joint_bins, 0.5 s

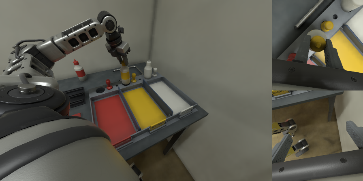R joints 84 67 -58 123 109 -80 -10, 379 -172 1054, 20 51 -84, 93 -36 0, 110. L joints 62 84 -44 107 82 -90 31, 431 447 1007, 36 7 -93, 19 -98 0, 28. Torso joints 362. Base. Head 42 42. Camera 102 56 1242, 55 50 -67, 67 -74 0

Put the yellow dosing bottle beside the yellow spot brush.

128 128 128 128 128 128 128 255 126 130 127 130 129 131 128 43 128 128 128 128 128 128
